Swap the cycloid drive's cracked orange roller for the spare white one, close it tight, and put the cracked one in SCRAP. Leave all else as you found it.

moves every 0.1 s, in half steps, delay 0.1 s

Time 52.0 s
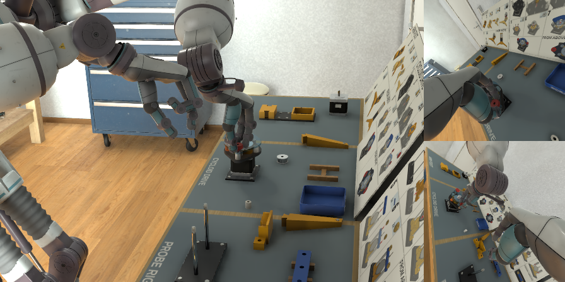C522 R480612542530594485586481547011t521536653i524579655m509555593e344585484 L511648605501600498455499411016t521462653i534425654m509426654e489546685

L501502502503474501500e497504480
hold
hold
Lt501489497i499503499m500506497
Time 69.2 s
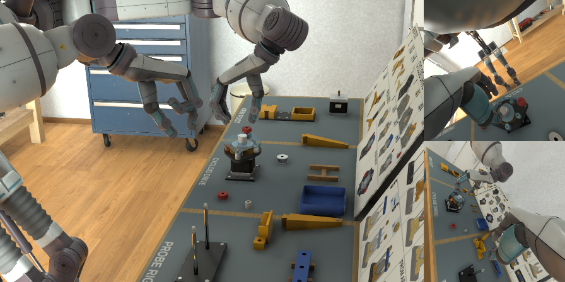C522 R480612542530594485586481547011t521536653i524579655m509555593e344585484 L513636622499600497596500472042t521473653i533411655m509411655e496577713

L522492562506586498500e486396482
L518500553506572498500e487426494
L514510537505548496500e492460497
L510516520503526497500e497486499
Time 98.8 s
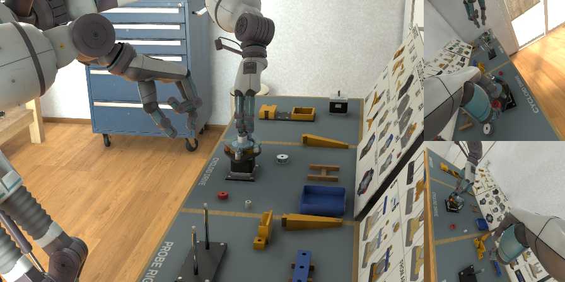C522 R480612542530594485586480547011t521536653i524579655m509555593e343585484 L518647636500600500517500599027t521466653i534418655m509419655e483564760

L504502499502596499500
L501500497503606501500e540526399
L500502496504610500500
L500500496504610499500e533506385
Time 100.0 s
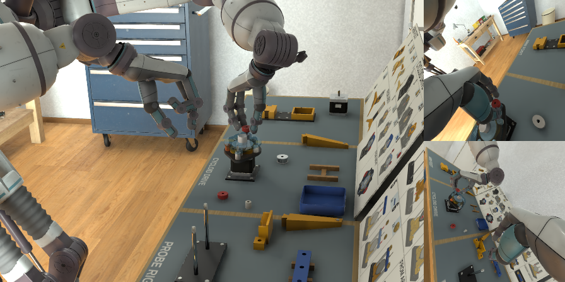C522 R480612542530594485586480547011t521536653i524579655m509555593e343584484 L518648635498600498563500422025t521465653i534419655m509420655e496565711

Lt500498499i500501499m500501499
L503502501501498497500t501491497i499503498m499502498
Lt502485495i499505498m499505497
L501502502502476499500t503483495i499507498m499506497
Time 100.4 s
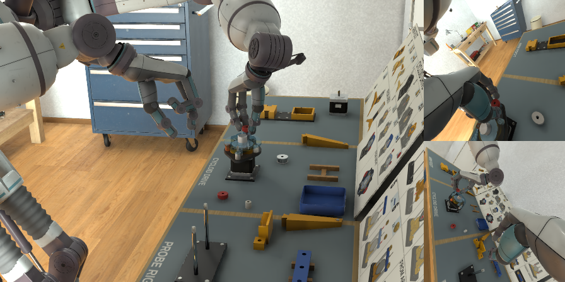C522 R480612542530594485586480547011t521536653i524579655m509555593e343584484 L518648635500600500559500419018t521462653i534423654m509424654e495564710

L501502502502434499500t502485496m500506498e501512519
L501500502500402500500
L500500504500390500500e498514561
L500500504498388501500
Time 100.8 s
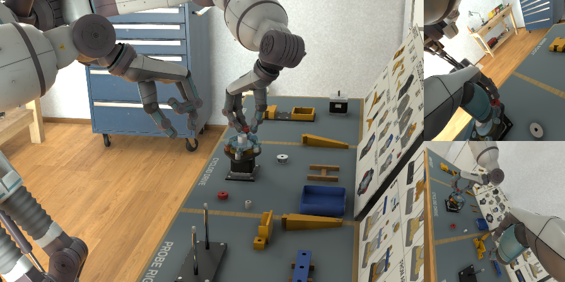C522 R480613542530594485586480547011t521536653i524579655m509555593e343585484 L518648635500600501587500451016t521461653i534423654m509425654e496567714

L499500503498390501500e488506592
L498500501498390501500
L498500501498388501500e474494611
L498500501496388500500e468482611
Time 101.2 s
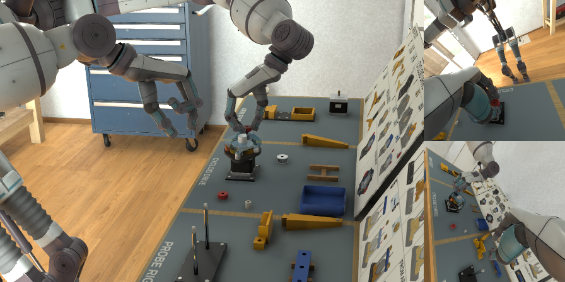C522 R480612542530594485586480547011t521536653i524579655m509555593e343585484 L518648635501600502595499531016t520461653i534424654m509425654e493568732

L498500501496388500500e461468605
L497500499496394500500t504485496
Re500498500 L497500499496406500500e462444564
L497500499496416500500
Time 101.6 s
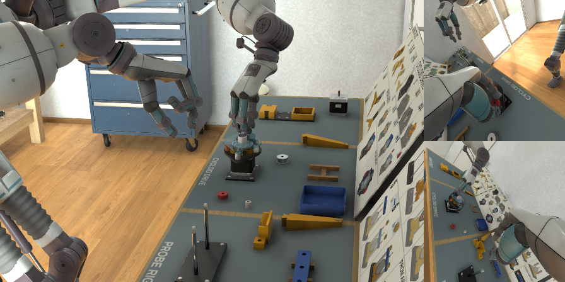C522 R480612542530594485586480547011t521536653i524579655m509555593e343584484 L518648636500600502542498591016t520461653i534424654m509425654e486561752

L497500497497434499500e473424515
L497500497497458499500e481432496
L497500497497470499500
L497500497498474501500
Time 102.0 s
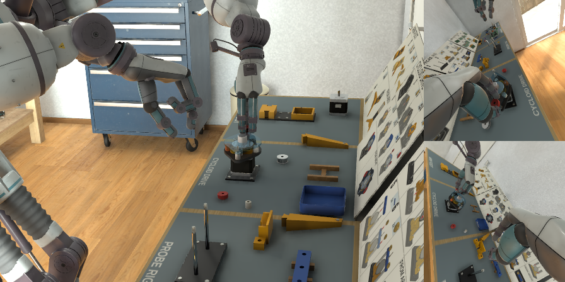C522 R480612542530594485586480547011t521536653i524579655m509555593e343584484 L518648636500600501495499600016t521461653i534424654m509425654e481546755

L497500497500474500500
L497502497500474500500
L497500497500474500500
L497500499500474500500e482424443
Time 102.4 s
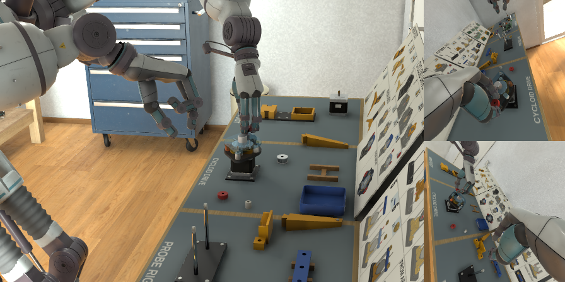C522 R480612542530594485586480547011t521536653i524579655m509555593e343584484 L518648636499600500475500597016t520461653i534424654m509425654e478533750

L497502499502474499500e486446458
L497500497502476499500e492472479
L497502499500476500500e496486491
L497502497500476500500
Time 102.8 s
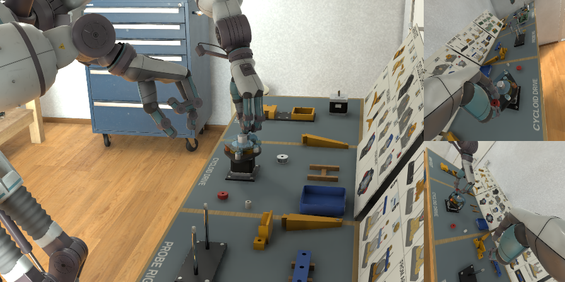C522 R480612542530594485586480547011t521536653i524579655m509555593e343585484 L518648636499600501457499590016t520461653i534424654m509425654e476523742

L497500497500476500500
L497500497499476498500e510546541
L497502497499476498500e513556544
L497500497500476500500t505484496e512552536
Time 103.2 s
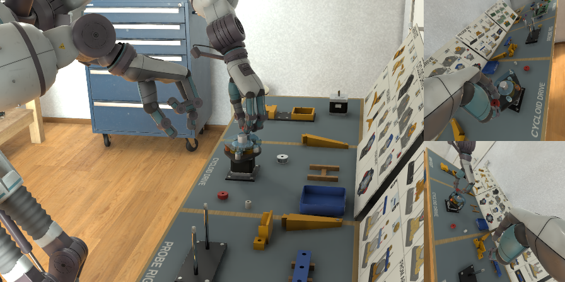C522 R480612542530594485586480547011t521536653i524579655m509555593e343585484 L518648636500600500442499581016t520461653i534424654m509424654e476527746

L499500496500476500500e512548525
L499502496500470500500e513552523
L499500496499448498500
L499500498499426498500
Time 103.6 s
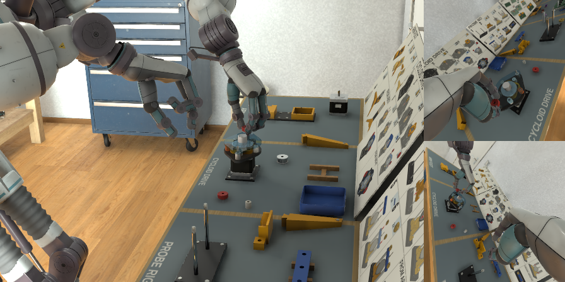C522 R480612542530594485586480547011t521536653i524579655m509555593e343585484 L518648636499600500427499568016t520460653i534424654m509424654e479537752

L499502496500412500500e528514440
L500502496502400499500
L500502496504392499500e534498388
L501502497504390499500e529496381
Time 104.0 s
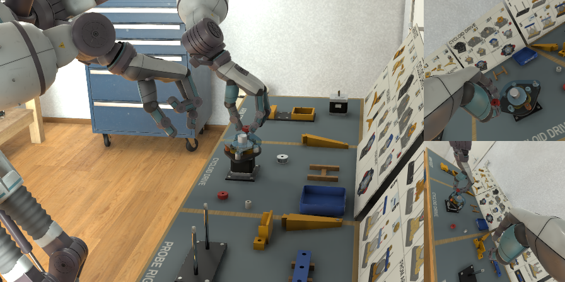C522 R480612542530594485586480547011t521536653i524579655m509555593e343585484 L518648636499600499401499511016t521460653i534423654m509424654e484542743

L501502497504390499500e526504383
L504502499504388499500
L504502499504388500500e517518399
L502502499504390500500e510510408
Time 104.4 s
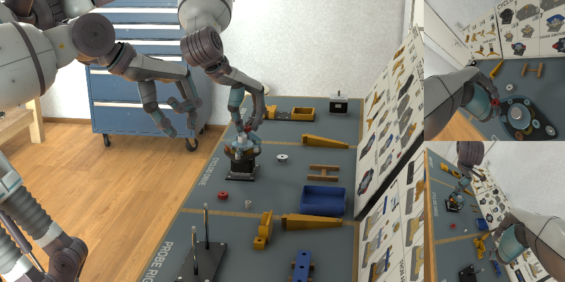C522 R480612542530594485586480547011t521536653i524579655m509555593e344585484 L518648635500600498425499434016t521460653i534423654m509425654e490544721

L502502499504414500500
L503502501504458500500
hold
hold
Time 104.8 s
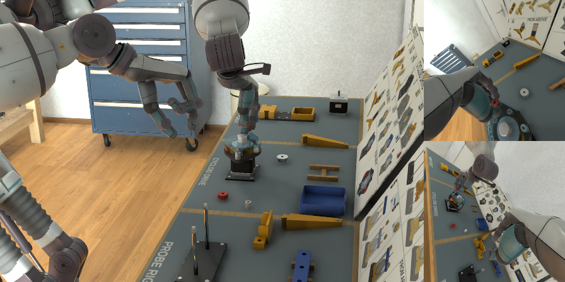C522 R480613542530594485586480547011t521536653i524579655m509555593e344585484 L518648635500600500474500403016t522460653i534423654m509424654e492547709

hold
Lt501492498i499504499m500503499
L501500504499502498500t499500500i500501500m500501500
L501498504t500501500i500499500m500499500
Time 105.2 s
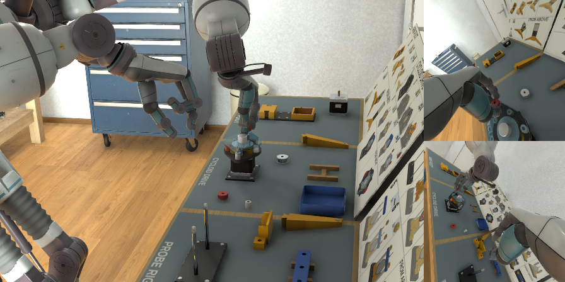C522 R480612542530594485586480547011t521536653i524579655m509555593e343584484 L518648635500600500474500403017t522461653i534423654m509424654e492547708

L501496502500510500500
L502496499500548500500t500499500i500498500m500498500e493478520
L502498499500588500500t500500499i500498500m500498500
L499498503499606498500t500502499i500497500m500496500e484468570
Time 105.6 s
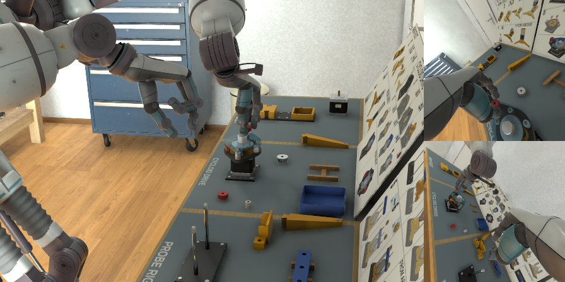C522 R480612542530594485586480547011t521536653i524579655m509555593e343584484 L518648635500600500451500413021t522463654i534421654m509422654e491545710

L497498503497610499500i500498500
L498498501498610501500t500502500i500500499m500498500e479484602
L500498500497610499500i500501500e475490613
L498500501496612500500i500499500m500499500e470500617
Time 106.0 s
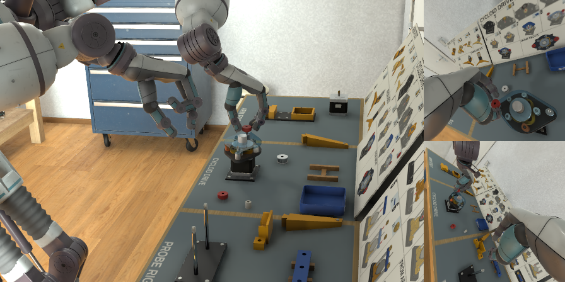C522 R480612542530594485586480547011t521536653i524579655m509555593e343585484 L518648635499600501403500476025t521465653i534420654m509419654e487540727

L498498501496610501500i500499501
L499498503496598500500e470508593
L501498502496584500500
L500500500496574501500e479492540
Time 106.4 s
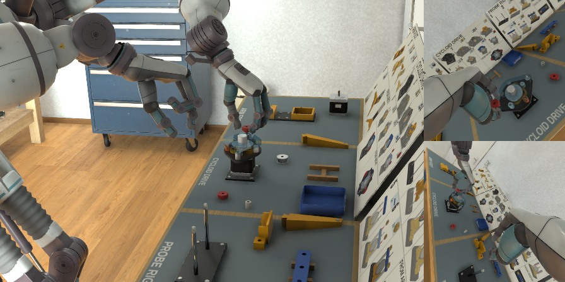C522 R480612542530594485586480547011t521536653i524579655m509555593e343584484 L518648636500600502413499550027t521466653i534419655m509418654e481540748

L500500500496558501500e483478517
L500498500496544501500e485462495
L500498500497536503500
L502500499499534503500
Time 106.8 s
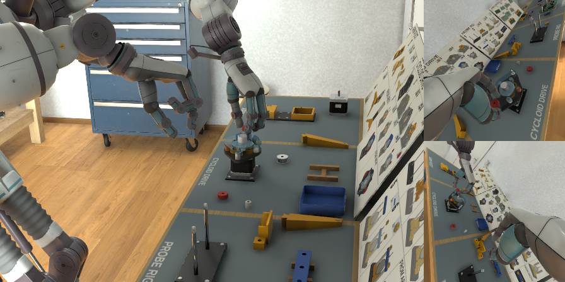C522 R480612542530594485586480547011t521536653i524579655m509555593e343585484 L518648635500600501441499581027t521466653i534419655m509418654e478534752

L504498499498534501500e499496498
L502500499498536501500e506538528
L503500501500540500500e514586553
L501502502500542500500e516612558
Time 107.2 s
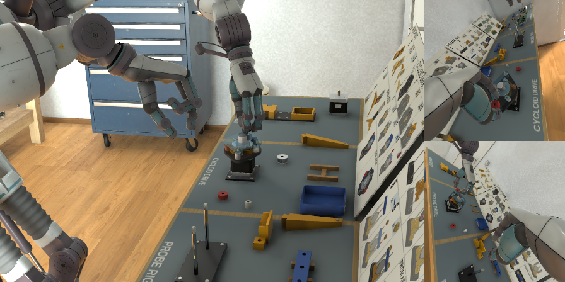C522 R480612542530594485586480547011t521536653i524579655m509555593e343585484 L518647635500600501465499594027t521466653i534419655m509418654e478534752

L503500503498542501500
L503500501498544501500
L499498498500546500500
L499502498500556500500
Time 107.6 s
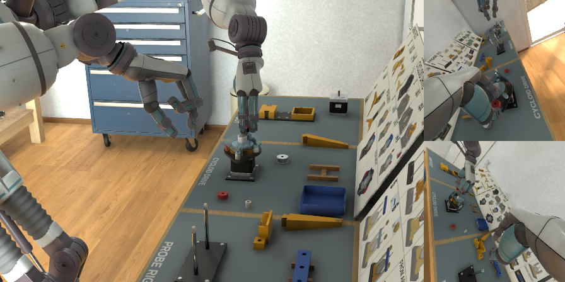C522 R480612542530594485586480547011t521536653i524579655m509555593e344585484 L518647636500600500497500600027t521466653i534419655m509418654e481555761

L502502499500568500500e524564474
L503502501501578502500
L502500499501592502500e537546428
L501504497503604501500e541534405
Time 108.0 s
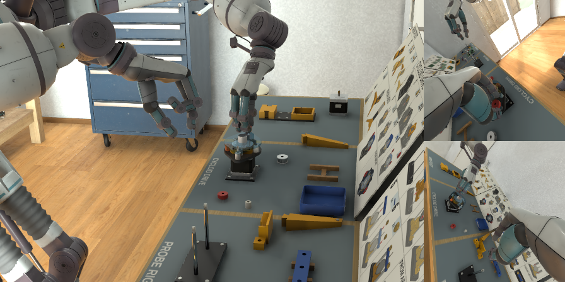C522 R480612542530594485586481547011t521536653i524579655m509555593e343585484 L518647636500600499548500588027t521466653i534419655m509418654e485569757

L500502496502610499500e539518391
L500502496504610499500i500499500
L501500497506610498500e528498384
L500504500506610498500e521476387
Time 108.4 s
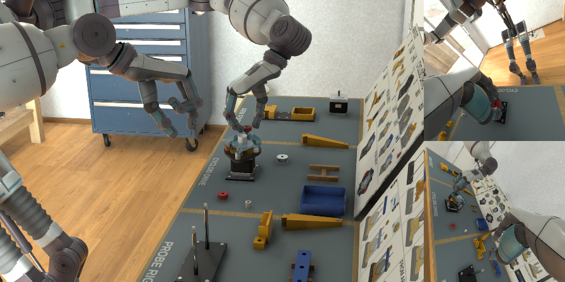C522 R480612542530594485586481547011t521536653i524579655m509555593e344585484 L518647635500600498597500525027t521466653i534418655m509418654e493575737

L502500499506610498500e512468399
L502498499506610498500
L500500500505610496500e503458424
L502502499505600496500t500498500i500502500m500501500e497440441
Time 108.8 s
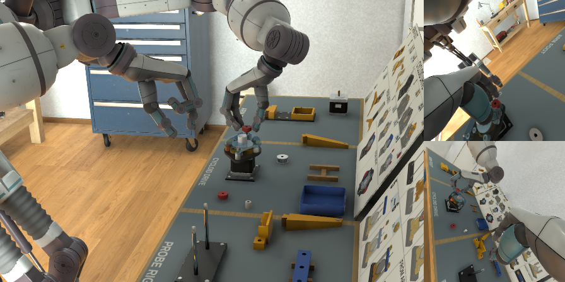C522 R480612542529594485586481547011t521536653i524579655m509555593e344584484 L518648635498600498584500445027t521466653i534418655m509418654e496572717

L502500499505560496500t500495500i500505500m500504500
L500506500i500505500
L503504503t500496500i500505500m500504500
L503502503501498497500t500502500i500501500m500504500
